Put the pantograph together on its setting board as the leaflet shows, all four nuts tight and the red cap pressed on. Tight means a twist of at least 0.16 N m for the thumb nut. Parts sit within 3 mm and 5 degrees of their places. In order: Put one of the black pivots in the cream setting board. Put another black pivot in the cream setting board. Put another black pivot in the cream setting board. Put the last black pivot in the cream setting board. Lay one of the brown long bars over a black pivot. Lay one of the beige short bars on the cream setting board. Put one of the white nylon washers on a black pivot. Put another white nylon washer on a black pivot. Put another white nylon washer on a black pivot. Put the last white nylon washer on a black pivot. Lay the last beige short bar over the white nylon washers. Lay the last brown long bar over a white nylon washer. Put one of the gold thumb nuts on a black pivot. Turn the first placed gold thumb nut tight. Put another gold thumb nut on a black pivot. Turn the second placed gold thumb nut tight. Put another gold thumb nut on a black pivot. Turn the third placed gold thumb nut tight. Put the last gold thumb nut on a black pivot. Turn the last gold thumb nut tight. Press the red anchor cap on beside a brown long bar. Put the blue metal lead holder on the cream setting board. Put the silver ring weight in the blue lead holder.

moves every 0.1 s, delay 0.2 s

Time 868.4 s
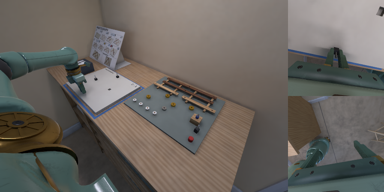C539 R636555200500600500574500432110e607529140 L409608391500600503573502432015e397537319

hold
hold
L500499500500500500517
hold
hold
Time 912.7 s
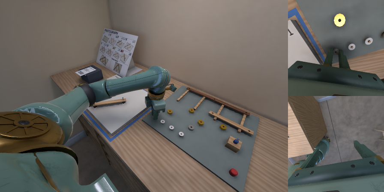C539 R636556200500600500574500432110e607529140 L513611346500600500523500403018e443572338

hold
L500484500
L498467502
L490458508
L479460516
L466474526e474483499
L458490532
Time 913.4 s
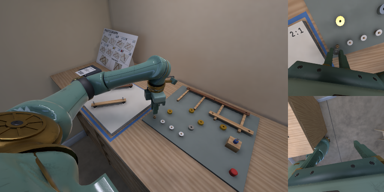C539 R636556200500600500574500432110e607529140 L511600347500600501523501403018e442564341

L454499535
L454500535
L454500535
L454500536
L454500536e480495491
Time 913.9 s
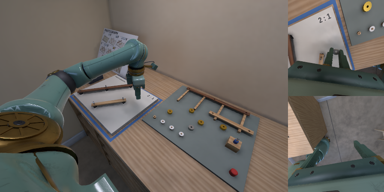C539 R636556200500600500574500432110e607529140 L490593363500600500523500403018e425558338

L454500535e484496492
L454501535
L455500535
L454499536
L456500535
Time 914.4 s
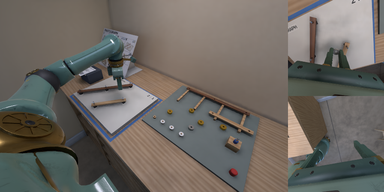C539 R636556200500600500574500432110e607529140 L465594382500600500523499403018e415555333

L463503528
L473505521
L486503511
L496501504
L500500500
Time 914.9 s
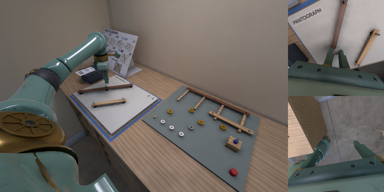C539 R636556200500600500574500432110e607529140 L444595398500600500523500403018e416555333

hold
hold
hold
L501499500
hold
hold
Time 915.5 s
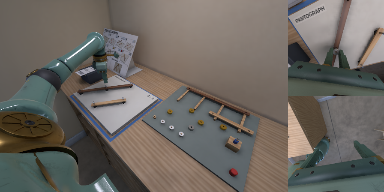C539 R636556200500600500574500432110e607529140 L443595399500600500523500403018e416555334

hold
L496507498
L493513496
L494514497
L497512498
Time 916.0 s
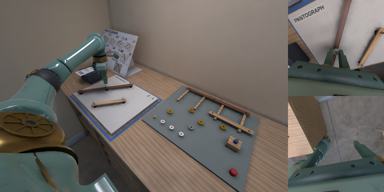C539 R636556200500600500574500432110e607529140 L442597399500600500523500403018e415555333

hold
L499501500
L499500500
hold
hold
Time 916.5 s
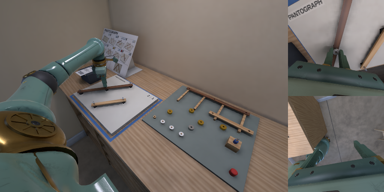C539 R636556200500600500574500432110e607529140 L441601398500600500523500403018e413556332

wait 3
L500501500
L500503500
L500504499
L500504499
L500504500
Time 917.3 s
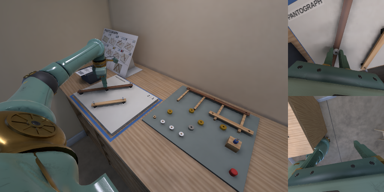C539 R636556200500600500574500432110e607529140 L441602398500600500523500403018e414556332

L500505500
L500505499
L499505499
L499503500
hold
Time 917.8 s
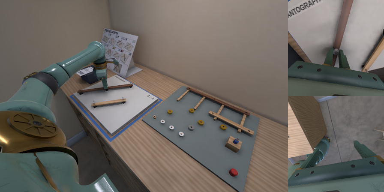C539 R636556200500600500574500432110e607529140 L441605398500600500523500403018e413557332

hold
hold
L500500499500500500515
L500500500500500500514
hold
hold
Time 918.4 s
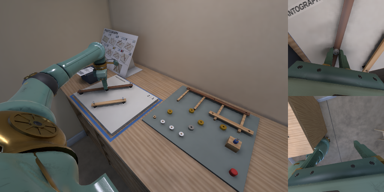C539 R636556200500600500574500432110e607529140 L441606398500600500523500403023e413557332

hold
hold
L500483499
L502468497
L514467487
L529477477
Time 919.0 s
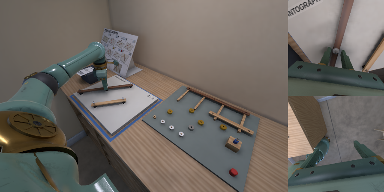C539 R636556200500600500574500432110e607529140 L441603398500600500523500403032e413556332

L538489470
L543497466499500500505
L546500464
L546500464499500499497
L546500464
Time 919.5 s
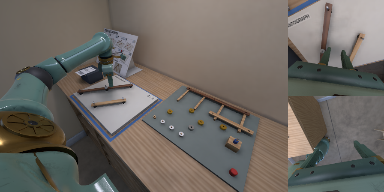C539 R636556200500600500574500432110e607529140 L456593386499600501523501403037e412552331

L547500464e519513509
L547500464e525513511
L547500465e527511511
L546500465e530508511
L546500464e532508511
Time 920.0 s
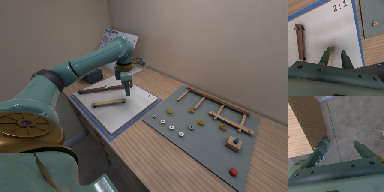C539 R636555200500600500574500432110e607529140 L481593368499600500523501403034e419556335

L545499464e536505511
L545499464e539504510
L545499465e542503508
L544502466e542503506
L535508473e535507502
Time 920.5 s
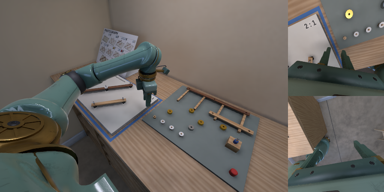C539 R636556200500600500574500432110e607529140 L506593349499600500523501403034e438560341

L525513481e524511499
L512510490e512509498
L503503496
hold
hold
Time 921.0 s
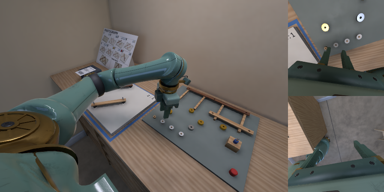C539 R636555200500600500574500432110e607529140 L522597337499600500523500403034e453563342

hold
hold
L499510501
L499521501
L499527501
L500525501
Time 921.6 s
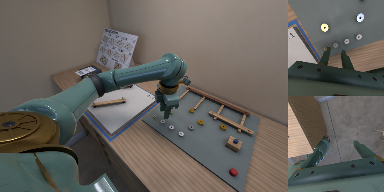C539 R636555200500600500574500432110e607529140 L522598337500600500523500403034e453564342

L500520500e499517493
L499514499e500513494
hold
L500501500
L500500500
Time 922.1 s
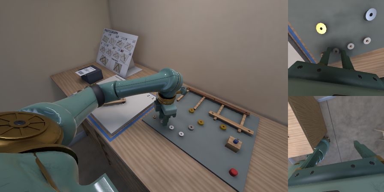C539 R636555200500600500574500432110e607529140 L522610337500600500523500403034e452573339

L500500500500500500466
hold
hold
hold
hold
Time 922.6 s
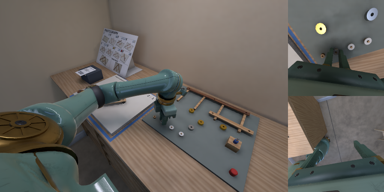C539 R636556200500600500574500432110e607529140 L522611337500600500523500403018e452574338

hold
L499485500
L499469502
L494460509
L488461519
L481474532
L475489542
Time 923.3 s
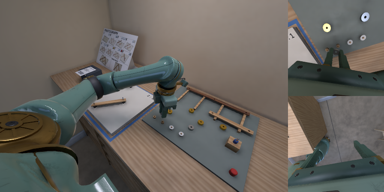C539 R636556200500600500574500432110e607529140 L520598340500600500523500403018e452565342

L472497547
L472499548
L472500548
L471500547
L471500547
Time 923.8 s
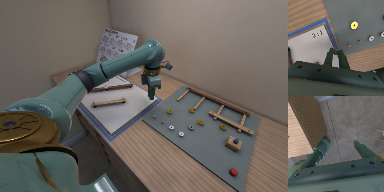C539 R636556200500600500574500432110e607529140 L507593363500600499523499403018e442560342

L471500547
L472500548e505503500
L472499548e511503501
L472500547e517500503
L473500545502499501500
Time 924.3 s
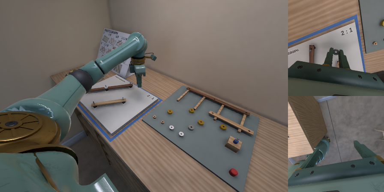C539 R636555200500600500574500432110e607529140 L491593388500600499523499403018e440559342

L478503537
L484505528
L491504515
hold
hold
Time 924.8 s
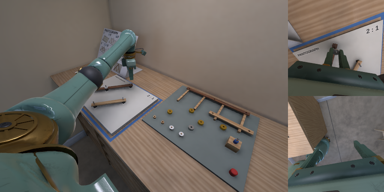C539 R636556200500600500574500432110e607529140 L480594407500600499524499403018e450557344

L500500500
hold
hold
L497506498
L495512496500501500500
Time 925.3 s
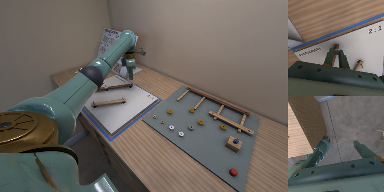C539 R636556200500600500574500432110e607529140 L479595408500600500524500403018e451557344

L496514497
L498511499
L500506500
hold
hold
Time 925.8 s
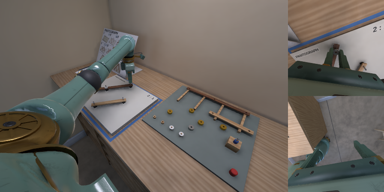C539 R636556200500600500574500432110e607529140 L478600407499600500523500403018e448560343

hold
L499500499
hold
L499502499
L499503500
L500504500
L500505499
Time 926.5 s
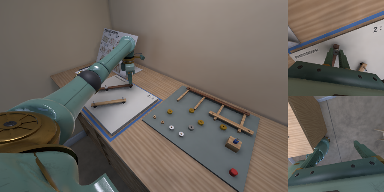C539 R636556200500600500574500432110e607529140 L478601407499600500523500403018e448561343

L500505499
L499505500
L499505500
L500499499
hold
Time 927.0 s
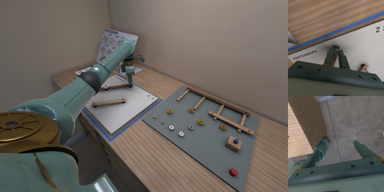C539 R636556200500600500574500432110e607529140 L478603407500600500523500403018e448562343

L500500500
hold
hold
hold
hold
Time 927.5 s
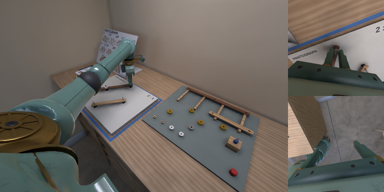C539 R636556200500600500574500432110e607529140 L478603407500600500523500403018e448562343

L499500500505500502500
L499500501510500503500
L499501500508500502500
L500502500502500501500
L500503500495500499500
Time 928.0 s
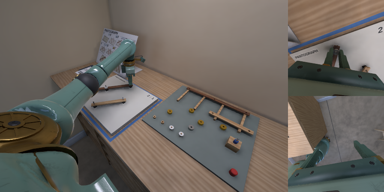C539 R636556200500600500574500432110e607529140 L478603407497600508523508403018e444564342

L500503500490500496500
L500502500492500497500
L500502499
L500501499
hold
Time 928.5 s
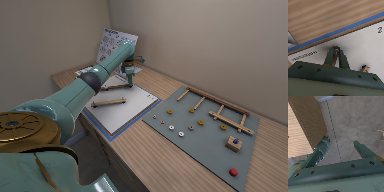C539 R636556200500600500574500432110e607529140 L478605407500600500523500403018e448562342

hold
L500500500500500500515
L500499500500500500514
hold
hold
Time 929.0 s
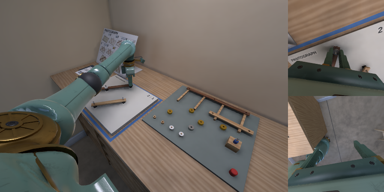C539 R636556200500600500574500432110e607529140 L478605407499600500523500403032e448562342

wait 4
L499500499
hold
hold
hold
L499484499
L501470497
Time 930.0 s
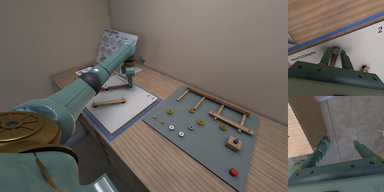C539 R636556200500600500574500432110e607529140 L478605407499600500523500403032e448562342

L509468486
L517475474
L524485463500500500500
L528495457500500499505
L530501453
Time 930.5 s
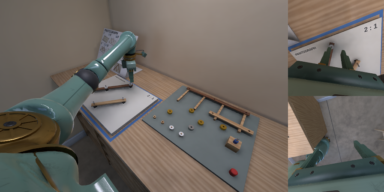C539 R636556200500600500574500432110e607529140 L482594401499600500523501403032e445560343

L531501453498500500497
L530501454
L530501455
L530500454
L530500453e512502502
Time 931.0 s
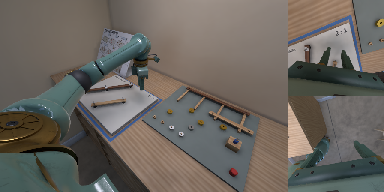C539 R636556200500600500574500432110e607529140 L498593378499600501523501403034e439559342

L530500453
L531500454
L531499454
L531499454
L530500454e530501500
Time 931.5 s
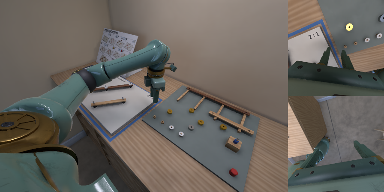C539 R636555200500600500574500432110e607529140 L514592354499600501523501403034e446559343

L528502456e531504499
L522508465
L515512476
L508508488500500499500
L502503496
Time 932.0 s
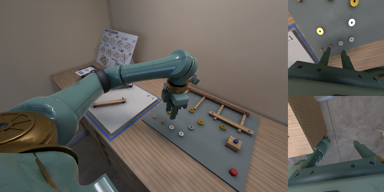C539 R636555200500600500574500432110e607529140 L529594332499600500523501403034e460559343

hold
hold
hold
hold
L500511500
L500522500
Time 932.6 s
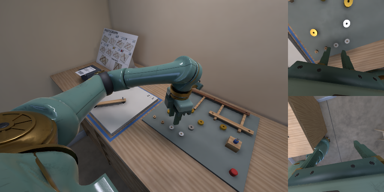C539 R636555200500600500574500432110e607529140 L531596329500600500523500403034e462561343

L499527500
L499526500e497523492
L500521500
L500515500500500500500
L500507500
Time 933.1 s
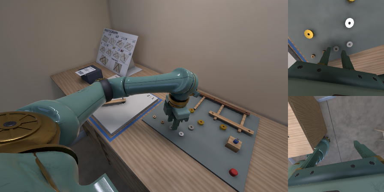C539 R636555200500600500574500432110e607529140 L531607329500600500523500403034e461569340

hold
hold
L499500499500500500466
hold
hold
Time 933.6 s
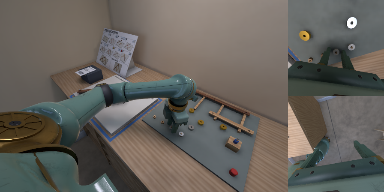C539 R636555200500600500574500432110e607529140 L531611329500600500523500403034e461572339

L500499500
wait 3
L499483500
L497466501
L488458505
L475461509
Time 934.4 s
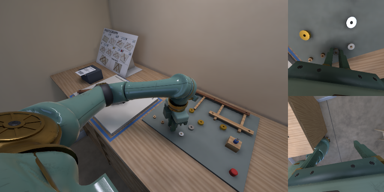C539 R636555200500600500574500432110e607529140 L531608329500600500523500403018e461570340

L461474514e463482505
L451490517e450494499
L445499519e443495494
L444500519e441493489
L444500519e442490485
